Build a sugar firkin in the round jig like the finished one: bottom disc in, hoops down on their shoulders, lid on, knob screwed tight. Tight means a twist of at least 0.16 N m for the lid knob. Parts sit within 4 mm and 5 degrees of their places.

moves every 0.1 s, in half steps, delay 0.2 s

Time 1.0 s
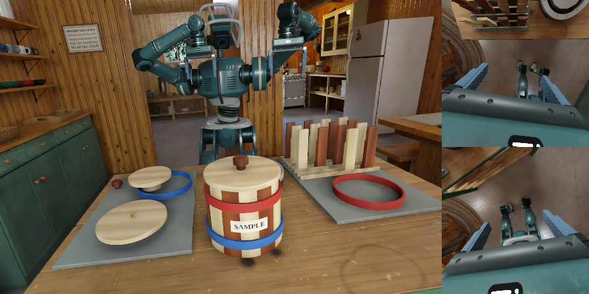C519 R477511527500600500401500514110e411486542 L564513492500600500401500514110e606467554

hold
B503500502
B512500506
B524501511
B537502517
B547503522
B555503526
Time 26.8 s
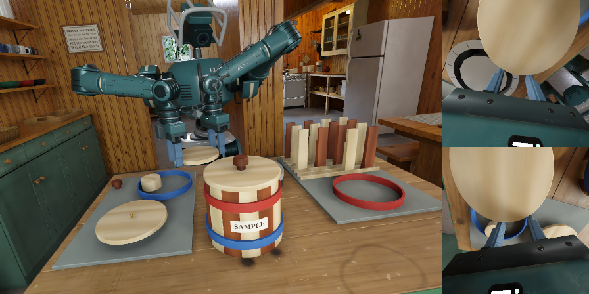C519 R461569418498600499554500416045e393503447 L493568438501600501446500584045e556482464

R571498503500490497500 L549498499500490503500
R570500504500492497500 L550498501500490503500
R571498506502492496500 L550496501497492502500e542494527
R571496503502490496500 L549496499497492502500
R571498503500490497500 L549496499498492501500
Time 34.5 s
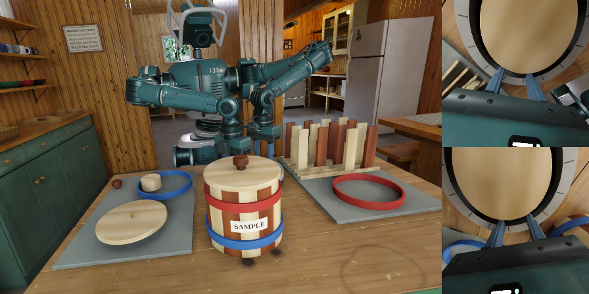C519 R504583417500600499569500428045e434514443 L531582443500600500431500572045e589498481

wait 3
R496496498 L501496502
R494492495 L505492504
R494490495 L506490505
R496492495 L505492506
R498494497 L502494503
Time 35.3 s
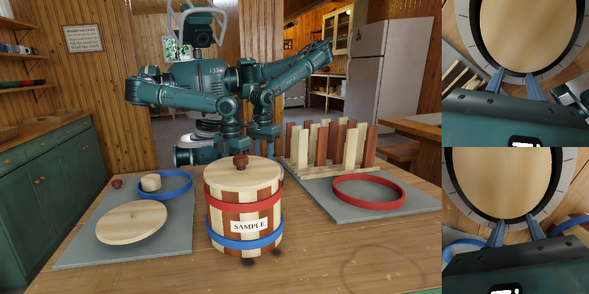C519 R503582417500600499569500428045e434514443 L531581443500600500431500572045e590497481

hold
L500500500
hold
L500500500
R500492500e500484500 L500492500e500490500
R500476500e500470500 L500476500e500474500
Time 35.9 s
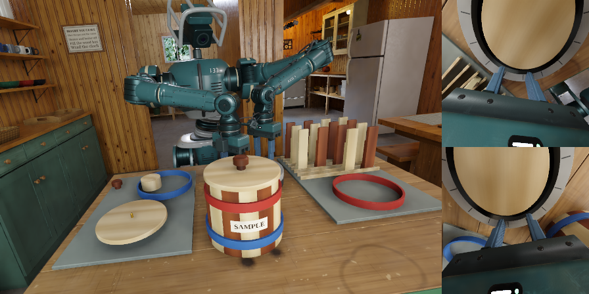C519 R502580416500600499569500428045e433513443 L532580444500600500431500572045e590497482

R500458500e500460500 L500460500e501462502
R500450500e497456500 L500448500e502458503
R500452500e500454500 L500450500e502456503
R500458500e500458500 L500458500e500458500
R500460500e500460500 L500462500e500458500
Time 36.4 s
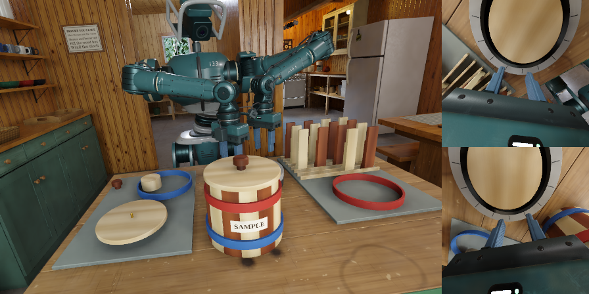C519 R502570416500600499569500428045e433503443 L532569444500600500431500572045e591487483

R500462500e500460500 L500462500e500460500
R500466500e500462500 L500466500e499462498
R500476500e500470500 L500476500e499468496
hold
hold
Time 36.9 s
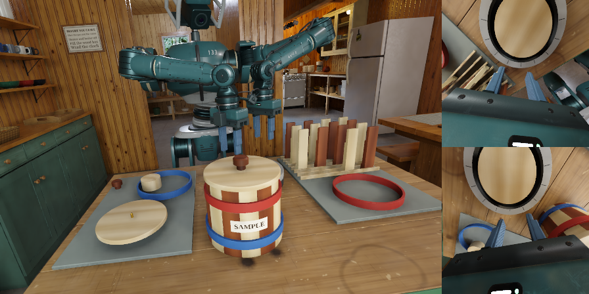C519 R502561416500600499569500428045e433494443 L532560444500600500431500572045e591479483

hold
hold
hold
R490496503503504498540 L500490500500500500483
R480492507504508495540 L502478499
